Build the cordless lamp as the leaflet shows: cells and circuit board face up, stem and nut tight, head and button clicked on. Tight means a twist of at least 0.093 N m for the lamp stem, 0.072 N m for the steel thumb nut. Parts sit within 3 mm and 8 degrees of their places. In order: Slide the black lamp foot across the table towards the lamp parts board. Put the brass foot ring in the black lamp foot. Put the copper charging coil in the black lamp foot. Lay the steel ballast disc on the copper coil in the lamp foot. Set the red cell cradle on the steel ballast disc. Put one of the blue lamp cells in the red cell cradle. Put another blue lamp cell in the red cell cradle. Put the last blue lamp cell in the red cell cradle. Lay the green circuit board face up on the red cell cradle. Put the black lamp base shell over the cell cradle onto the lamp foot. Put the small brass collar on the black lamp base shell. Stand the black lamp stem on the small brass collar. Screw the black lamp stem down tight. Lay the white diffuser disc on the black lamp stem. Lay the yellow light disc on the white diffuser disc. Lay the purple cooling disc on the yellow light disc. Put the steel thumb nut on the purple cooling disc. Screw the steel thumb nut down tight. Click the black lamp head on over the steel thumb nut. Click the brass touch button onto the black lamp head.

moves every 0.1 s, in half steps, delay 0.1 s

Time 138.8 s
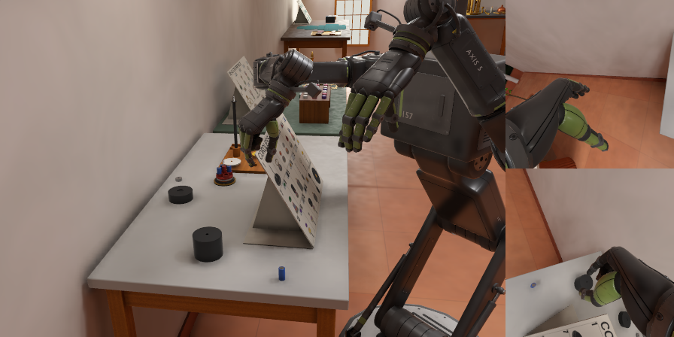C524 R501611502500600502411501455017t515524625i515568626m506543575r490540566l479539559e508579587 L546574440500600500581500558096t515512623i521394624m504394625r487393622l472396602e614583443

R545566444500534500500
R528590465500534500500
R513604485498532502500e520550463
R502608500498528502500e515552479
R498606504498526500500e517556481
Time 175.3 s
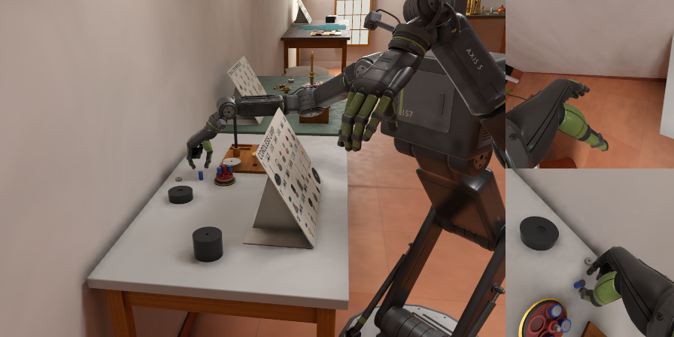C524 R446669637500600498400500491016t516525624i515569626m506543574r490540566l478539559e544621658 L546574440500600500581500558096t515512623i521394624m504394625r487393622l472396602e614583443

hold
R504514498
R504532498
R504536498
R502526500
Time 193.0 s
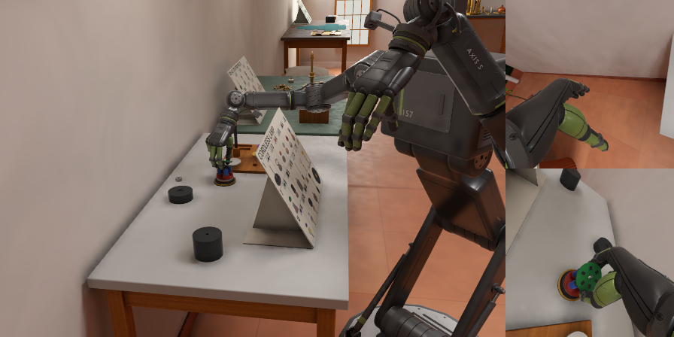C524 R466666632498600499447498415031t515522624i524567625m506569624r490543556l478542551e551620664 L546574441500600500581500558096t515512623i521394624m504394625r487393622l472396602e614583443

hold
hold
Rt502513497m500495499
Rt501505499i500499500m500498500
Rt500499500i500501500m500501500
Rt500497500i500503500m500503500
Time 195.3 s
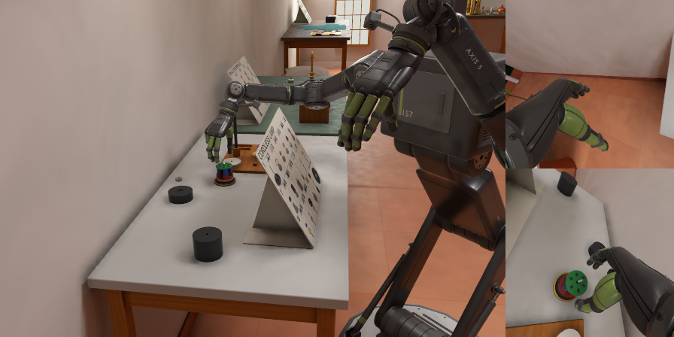C524 R466655632498600499447498415072t515503624i524590625m506590625r490541566l479539559e551617666 L546574441500600500581500558096t515512623i521394624m504394625r487393622l472396602e614583443

R502392502e484456509
R502396502e482454507
R502396500
R502396498
R502396498
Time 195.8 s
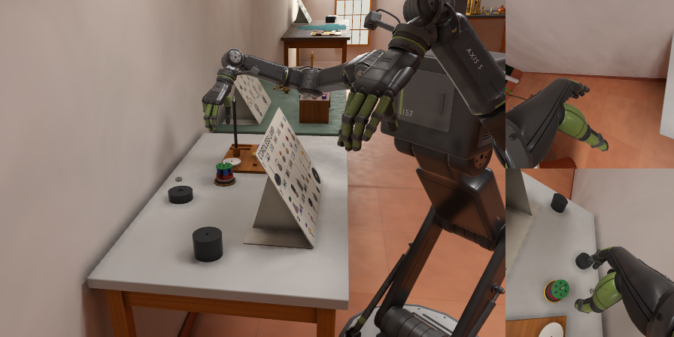C524 R466628633498600499447498415072t515503624i524590625m506590625r490541566l479539559e546607668 L546574441500600500581500558096t515512623i521394624m504394625r487393622l472396602e614583443

R502412498
R504434498
R502462500
R502486500
hold
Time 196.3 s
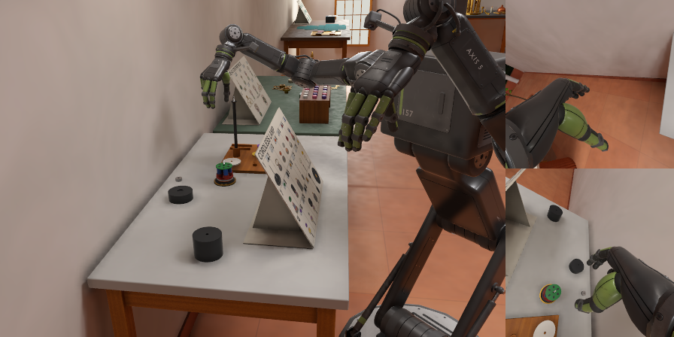C524 R466611632498600499447498415072t515503624i524590625m506590625r490541566l479539559e541598667 L546574440500600500581500558096t515512623i521394624m504394625r487393622l472396602e614583443

hold
R504498498
hold
B501501500
B504505500
B508512500
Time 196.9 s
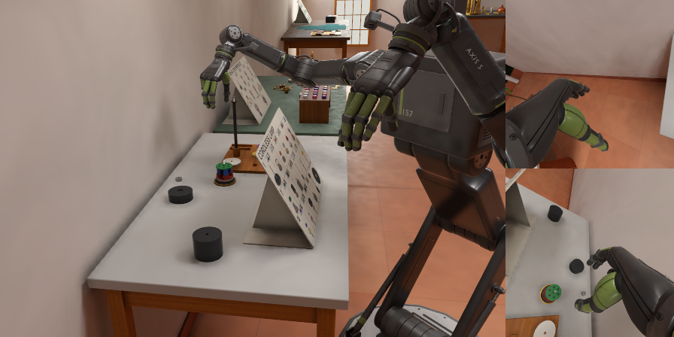C524 R466611632498600499447498415072t515503624i524590625m506590625r490541566l479539559e541598667 L546574440500600500581500558096t515512623i521394624m504394625r487393622l472396602e614583443

B513519500
B517525501
B522531501
B526537501
B529542500
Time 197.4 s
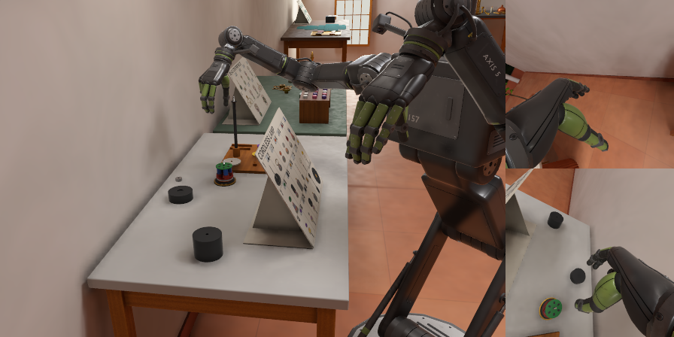C524 R466611614498600499448498415072t515503624i524590625m506590625r490541566l479539559e541597648 L547574422500600500581500559096t515512623i521394624m504394625r487393622l472396602e615583424

B532546500
B535550501
B537553501
B539556501
B541558501
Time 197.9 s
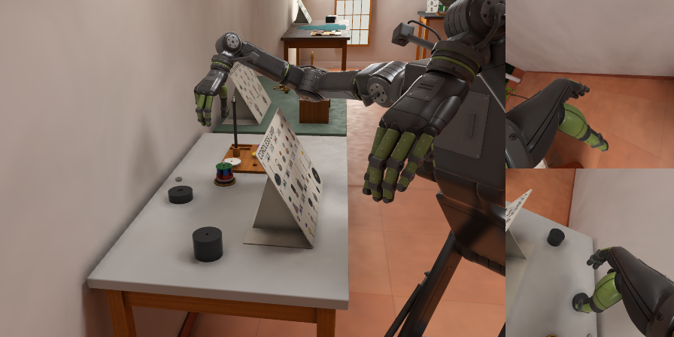C524 R467611584498600499448498415072t515503624i524590625m506590625r490541566l479539559e542597623 L547574393500600500581500559096t515512623i521394624m504394625r487393622l472396602e616583399

B542559501
B541559501
B541559501
B541558501
B539556501
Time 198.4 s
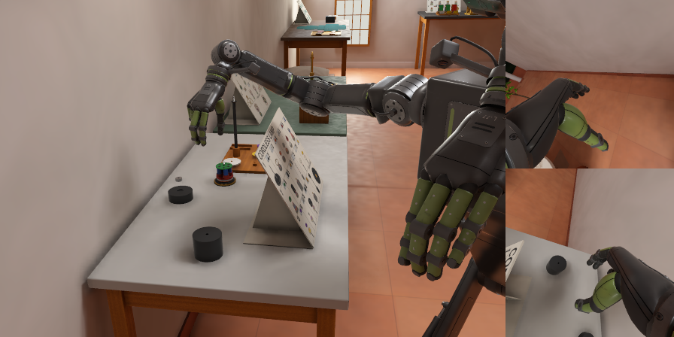C524 R467611545498600499448498415072t515503624i524590625m506590625r490541566l479539559e542598584 L548574353500600500581500559096t515512623i521394624m504394625r487393622l472396602e617583360

B537553501
B535550500
B533546500
B529542501
B526537501
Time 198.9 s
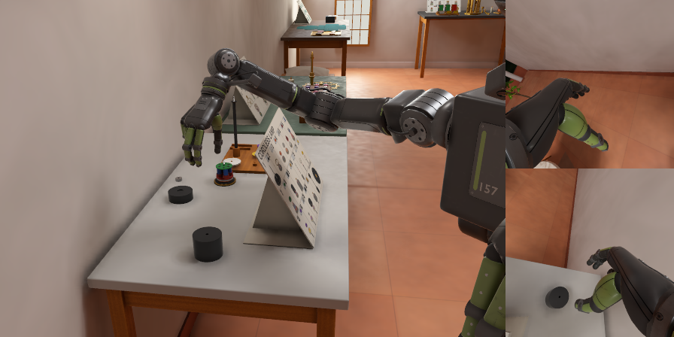C524 R467611511498600499448498414072t515503624i524590625m506590625r490541566l479539559e542598550 L549574320500600500581500559096t515512623i521394624m504394625r487393622l472396602e617583326

B522531500
B518525500
B513519501
B508512500
B504505500
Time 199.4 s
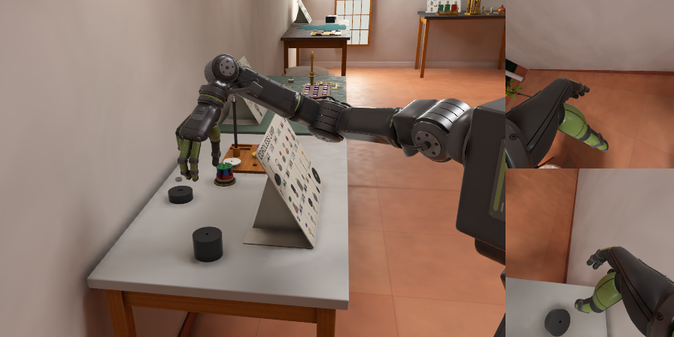C524 R468611493498600499448498414072t515503624i524590625m506590625r490541566l479539559e543598530 L550575302500600500580500559096t515512623i521394624m504394625r487393622l472396602e618583307

hold
hold
hold
hold
hold
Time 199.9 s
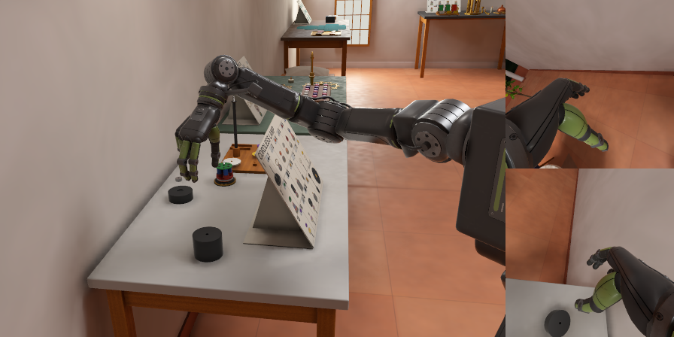C524 R467611493499600499448498414072t515503624i524590625m506590625r490541566l479539559e542598529 L549574303500600500581500559096t515512623i521394624m504394625r487393622l472396602e618583305

hold
hold
hold
E499500
E486500
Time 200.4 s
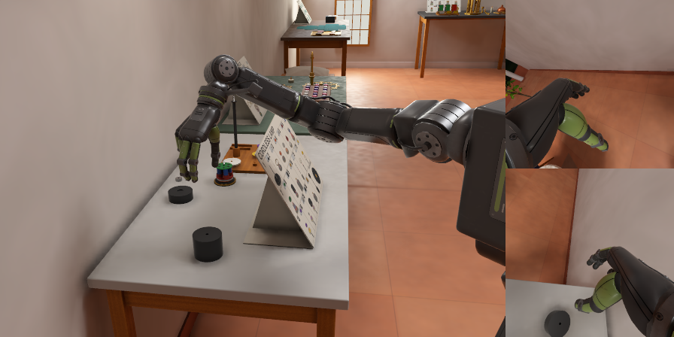C524 R467611493498600499448498414072t515503624i524590625m506590625r490541566l479539559e542598529 L549574302500600500580500559096t515512623i521394624m504394625r487393622l472396602e618583305

E459500
E425500
E396500
E381500
L504498499 E384500
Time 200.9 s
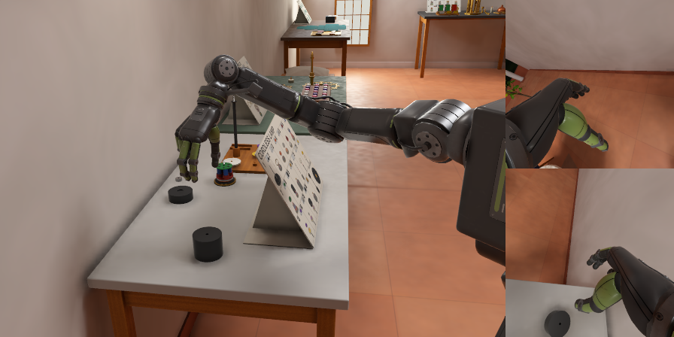C524 R467611493498600499448498414072t515503624i524590625m506590625r490541566l479539559e542598529 L549574302500600500581500559096t515512623i521394624m504394625r487393622l472396602e618583305

E406500
E441500
hold
hold
hold
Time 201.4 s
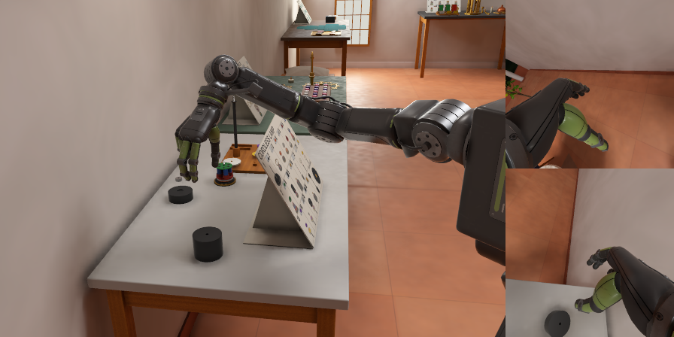C524 R467611493498600499448498414072t515503624i524590625m506590625r490541566l479539559e542598529 L550574302500600500581500559096t515512623i521394624m504394625r487393622l472396602e618583305

hold
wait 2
R504508505500512500500
R503518510500524500500
R501528514500532500500
R500530516500536500500
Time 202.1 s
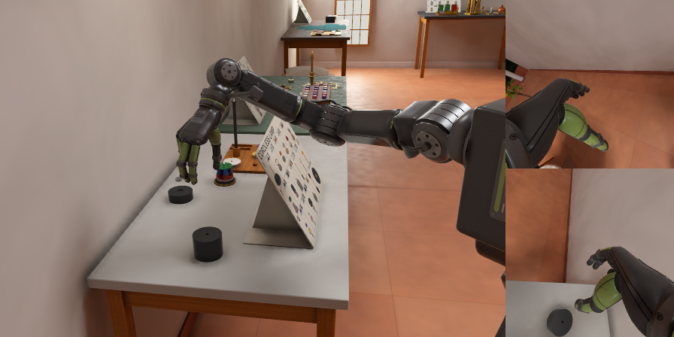C524 R468613494499600499441498419072t515503624i524590625m506590625r490541566l479539559e544601529 L550574302500600500580500559096t515512623i521394624m504394625r487393622l472396602e618583305

R499532518500538500500
R499532518500538500500
R501534517500536500500
R501534517501536502500
R500532516500536500500
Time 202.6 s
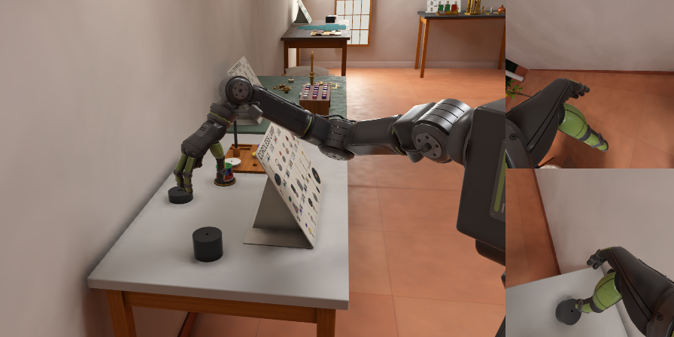C524 R467623499499600499418498443072t515503624i524590625m506590625r490541566l479539559e550610529 L550574302500600500581500559096t515512623i521394624m504394625r487393622l472396602e618583305

R500530516500536500500
R498532517500536500500e520516502
R498534517500538500500t500495500i500505500m500505500e520514502
R500534516500538500500t500489500i500512500m500511500
R500532516500536500500
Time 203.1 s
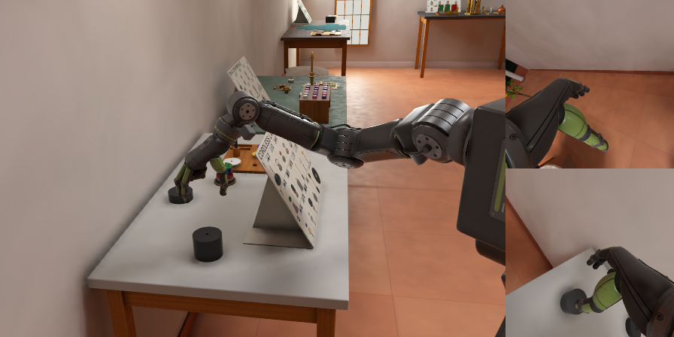C524 R466632503499600499403499475074t514502624i524591625m506591625r490541566l479539559e555616529 L550574302500600500581500559096t515512623i521394624m504394625r487393622l472396602e618583305

R501530517501536502500
R501532517501536502500
R501532517500536500500
R499532518500536500500
R499532518500538500500
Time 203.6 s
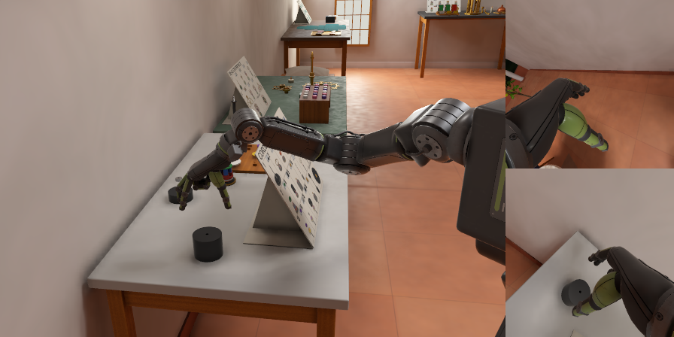C524 R465641508498600500400498509095t514492624i524602625m506601625r490541566l479539559e558620528 L550574302500600500581500559096t515512623i521394624m504394625r487393622l472396602e618583305

R499532518500538500500
R498530517502536499500e493502498
R500530516502536499500e490500497
R500530516500536500500e489504493
R500532516500536500500
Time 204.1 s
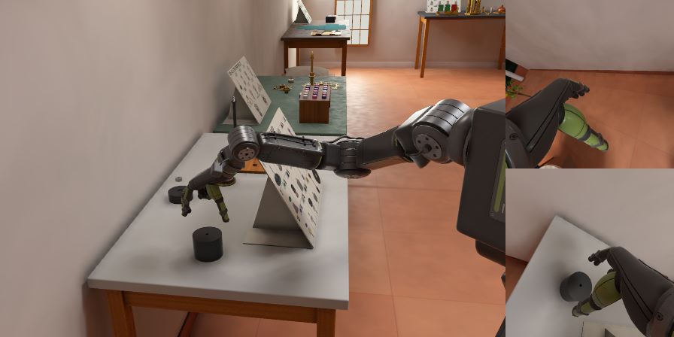C524 R464651513499600501409499542095t514492624i524602625m506601625r490541566l479539559e557622527 L550574302500600500580500559096t515512623i521394624m504394625r487393622l472396602e618583305

R500534516500536500500
R500530516500536500500
R503524513500530500500
R502516509500522500500
R501508504
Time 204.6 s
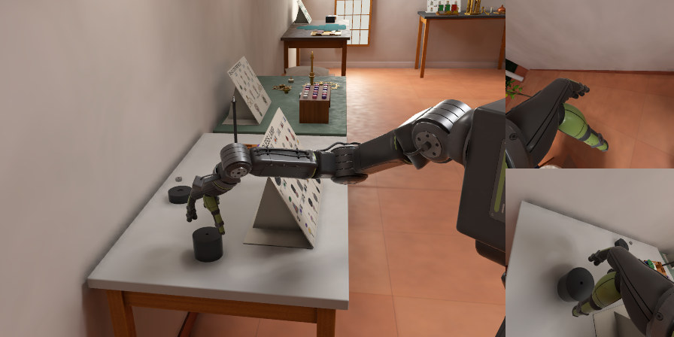C524 R463660517500600500427500569095t514492624i524602625m506601625r490541566l479539559e554625524 L549574302500600500581500559096t515512623i521394624m504394625r487393622l472396602e618583305

hold
hold
hold
R503512500500500500500
R502528503
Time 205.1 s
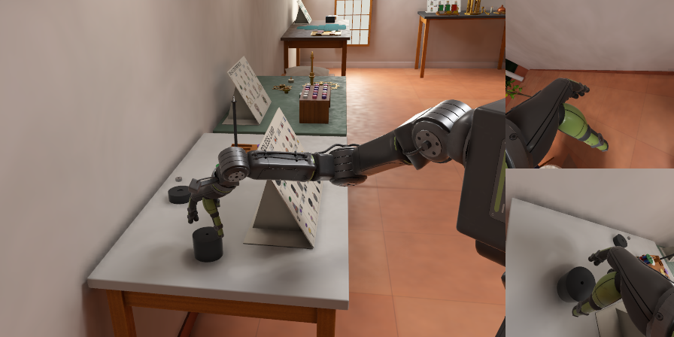C524 R463661517500600500430500572095t514492624i524602625m506601625r490541566l479539559e553625523 L550574302500600500581500559096t515512623i521394624m504394625r487393622l472396602e618583305

R502534503
R503528500
R503520500
R503516500
R503508500
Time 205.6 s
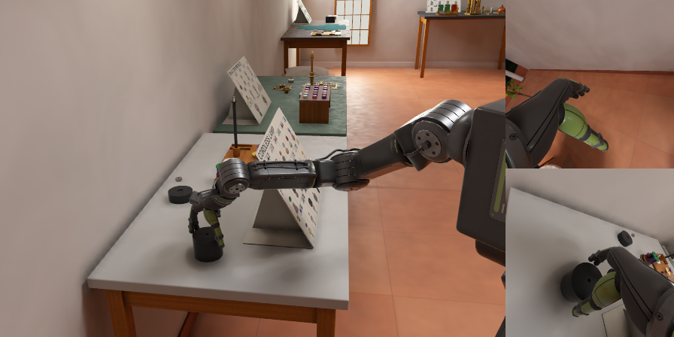C524 R463669518500600500430500572095t514492624i524602625m506601625r490541566l479539559e554628522 L550574302500600500580500559096t515512623i521394624m504394625r487393622l472396602e618583305

hold
hold
Rt501511500i500488500m500489500
Rt501505501i500498500m500497500
Rt500503500i500498500m500496500
Rt500503499i500497499m500496500
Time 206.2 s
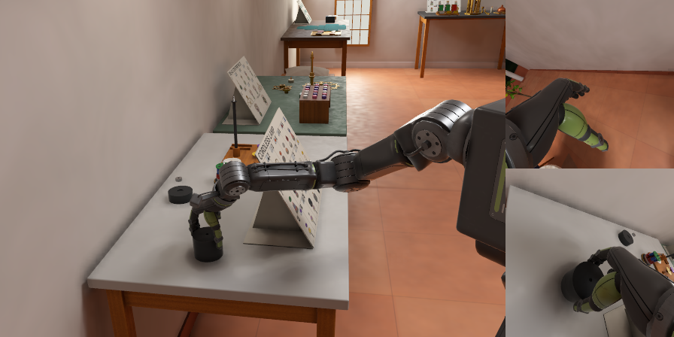C524 R463670518500600500431500572083t515499625i524597626m506596625r490541566l479539559e555628521 L550574302500600500581500559096t515512623i521394624m504394625r487393622l472396602e618583305

Rt500503500i500496500
Rt500504500i500496500
Rt500503500
Rt500509500i500496500m500497500r500500498l500500499
Rt500514501i499494501m500494500r500500497l500500497
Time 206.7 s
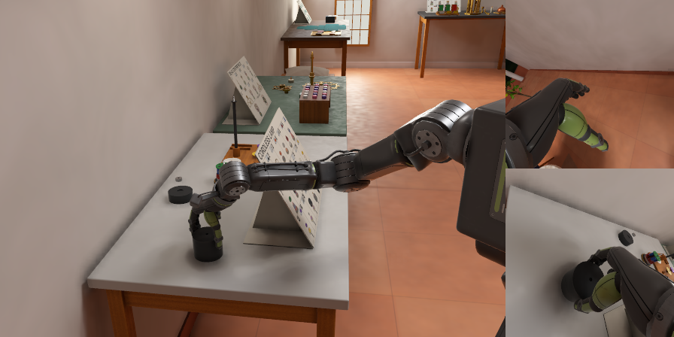C524 R463670518500600500430500572073t515503624i524592626m506591625r490541566l479539559e555628521 L550574302500600500580500559096t515512623i521394624m504394625r487393622l472396602e618583305

Rt500513501
Rt500514500i499492500m500491499r500500497l501500497
Rr500500497l501501498
R503494500l501501498
R503488500i500494500r500500497l500500498
R502482499t501515500l500500498e497488505
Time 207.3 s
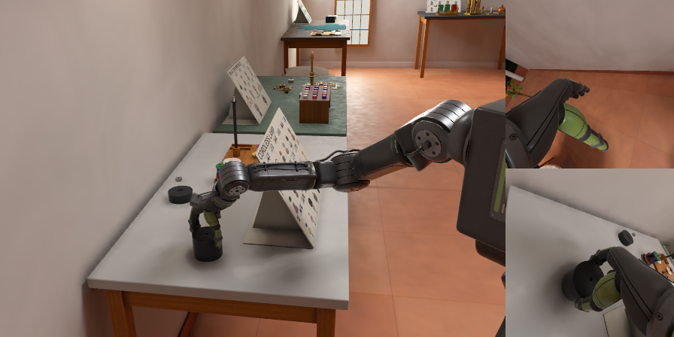C524 R463670518500600500431500572071t515504625i524590626m506590625r490540561l479540555e555628521 L549574302500600500580500559096t515512623i521394624m504394625r487393622l472396602e618583305

R502478499
R503480498r500501498l500501498
hold
R503492500
Rr499501498l500501499
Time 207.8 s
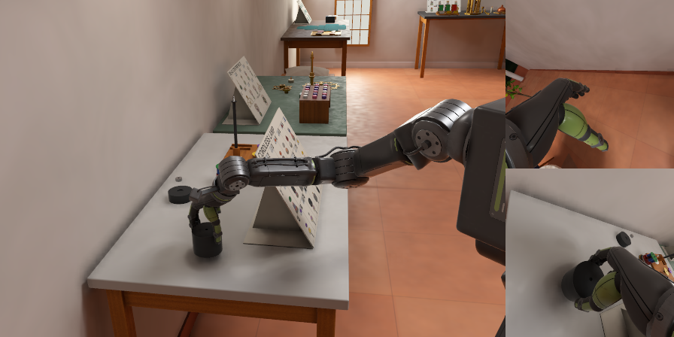C524 R463667518500600500431500572071t515504625i524590625m506590625r490541558l479541552e554626522 L550574302500600500581500559096t515512623i521394624m504394625r487393622l472396602e618583305

hold
R504482492500494500500
R511460479500484500500
R518440468500474500500
R523428461500468500500
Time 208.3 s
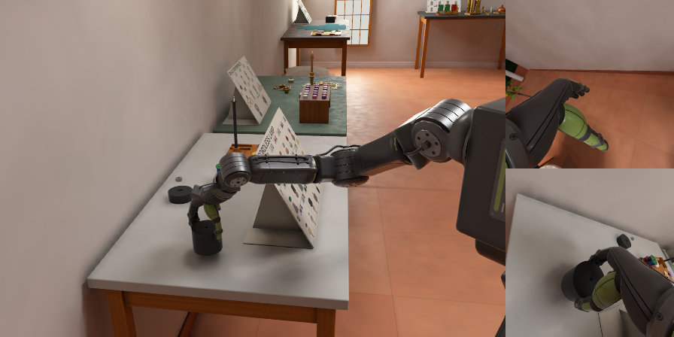C524 R464663516500600500427500568071t515504625i524590625m506590625r490542556l478542551e555626523 L549574302500600500580500559096t515512623i521394624m504394625r487393622l472396602e618583305

R523420459500464500500
R523420459500464500500
R522422457500464500500
R521422456500464500500e493478511
R520420454500464500500e487474510
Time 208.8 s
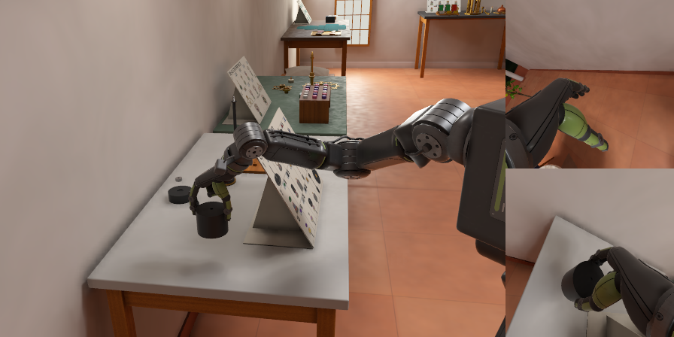C524 R469644505500600501409499542071t515504625i524590625m506590625r490542556l478542551e557622527 L550574302500600500580500559096t515512623i521394624m504394625r487393622l472396602e618583305

R521420456499464498500e482474506
R522422457499464498500e480474503
R522424457500464500500e478474502
R524424456500464500500e476470501
R524424456500464500500
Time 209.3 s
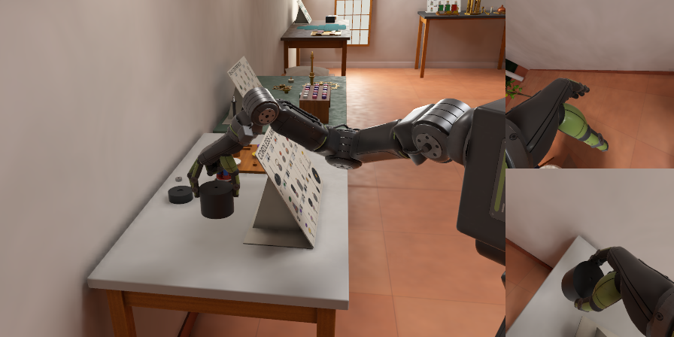C524 R474624494500600501400500509071t515504625i524590625m506590625r490542556l478542551e552615528 L550574302500600500581500559096t515512623i521394624m504394625r487393622l472396602e618583305

R523424459497464500500
R523422459497464500500
R522420460500466500500
R521420458500466500500
R520430464499468498500
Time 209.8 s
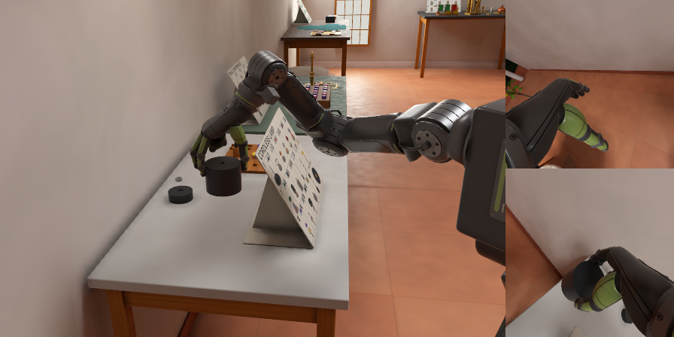C524 R480604482499600500403500476071t515504625i524590625m506590625r490542556l478542551e545605528 L549574302500600500580500559096t515512623i521394624m504394625r487393622l472396602e618583305

R518446471500476500500
R512466480500484500500
R508484491
hold
R503496500
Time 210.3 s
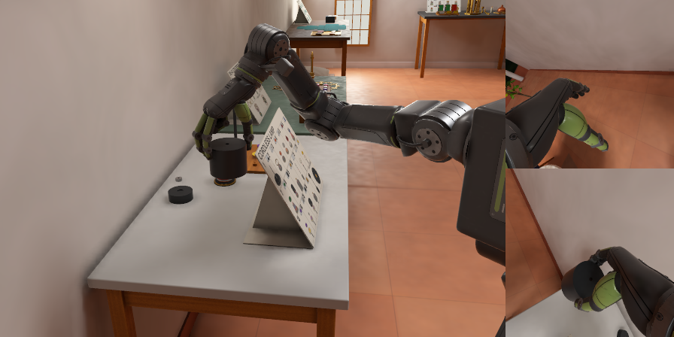C524 R483592476500600501410500457071t515504625i524590625m506590625r490542556l478542551e541595528 L550574302500600500580500559096t515512623i521394624m504394625r487393622l472396602e618583305

hold
B499499500
B497495500
B493490500
B489485500
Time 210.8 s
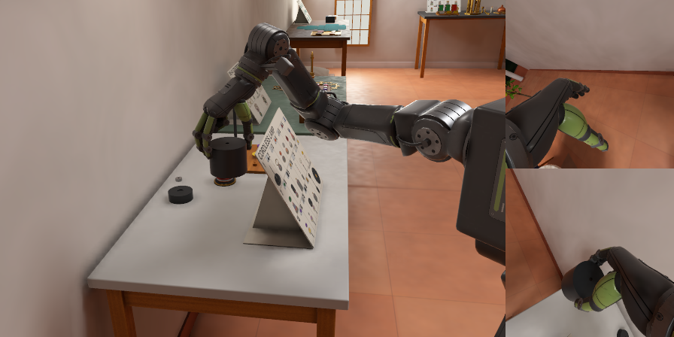C524 R483592476500600501409500458071t515504625i524590625m506590625r490542556l478542551e541595529 L550575303500600500580500559096t515512623i521394624m504394625r487393622l472396602e618583306

B484480499
B481475499
B478471500
Rt500514500r500501500 B475467500
B471462499
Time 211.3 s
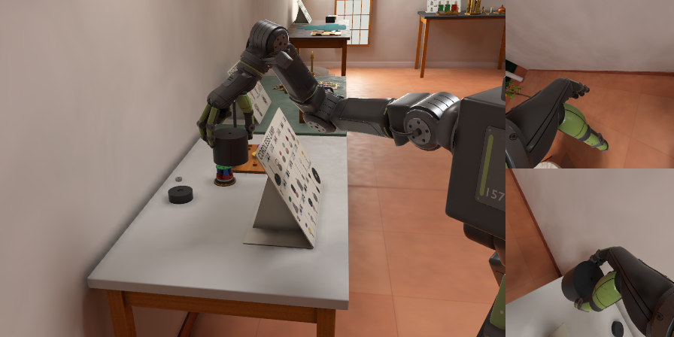C524 R483592493500600500409500458071t515504625i524590625m506590625r490542556l478542551e541596543 L550574320500600500581500559096t515512623i521394624m504394625r487393622l472396602e618583320

B468458499
B465454499
B463451499
B461449499
B460447499
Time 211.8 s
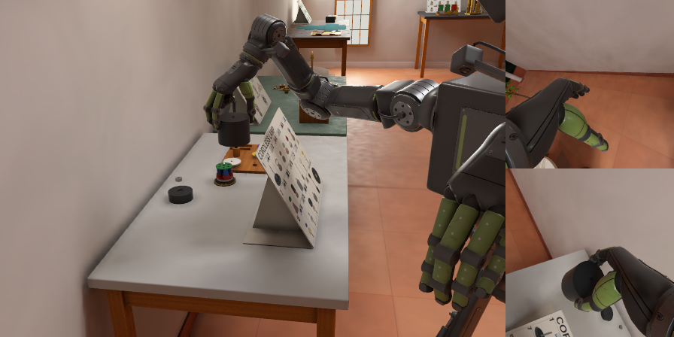C524 R484592524500600500409500458071t515504625i524590625m506590625r490543556l478542551e542596572 L550574350500600500581500559096t515512623i521394624m504394625r487393622l472396602e618583349

B458444499
B456442499
B455441499
B455441499
B456441499
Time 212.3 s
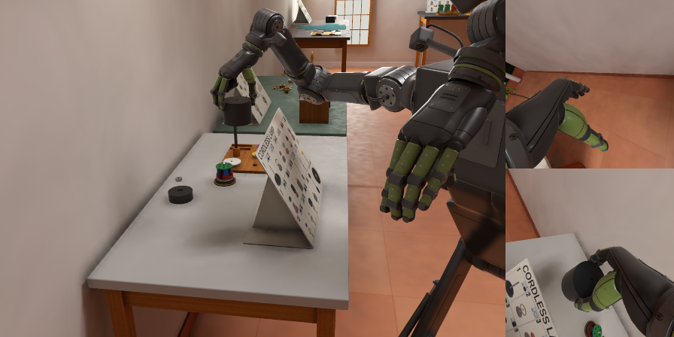C524 R485592563500600500409500459071t515504625i524590625m506590625r490543556l478542551e543595611 L550574389500600500581500559096t515512623i521394624m504394625r487393622l472396602e618583387

B455441499
B455442499
B457443499
B458444499
B459446499
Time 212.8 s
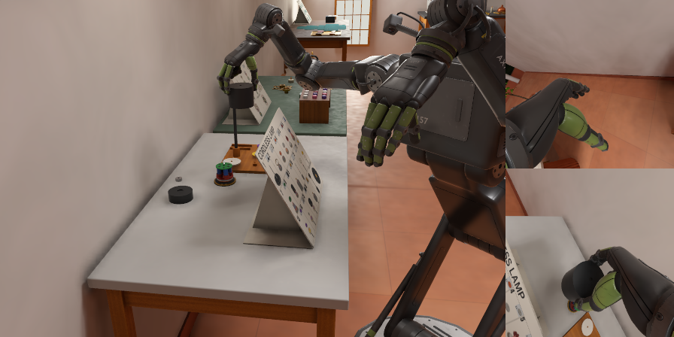C524 R486592603500600500409500459071t515504625i524590625m506590625r490543556l478542551e544595650 L551574428500600500581500558096t515512623i521394624m504394625r487393622l472396602e619583427

B461449499
B464452499
B466455499
B468458499
B471462499
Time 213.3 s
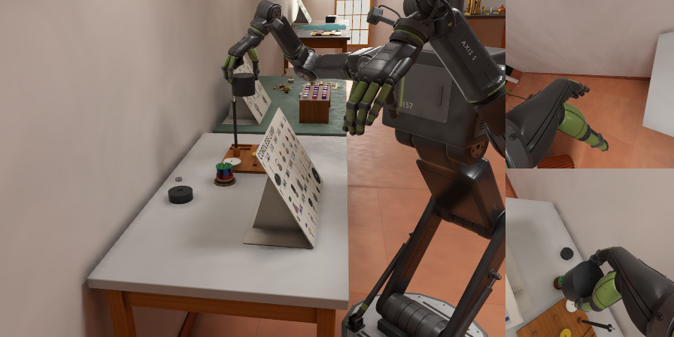C524 R487592636500600500409500459071t515504625i524590625m506590625r490543556l478542551e545595684 L551574461500600500581500558096t515512623i521394624m504394625r487393622l472396602e619583460

B475467500
B478471500
B482475500
B485480499
B489486499
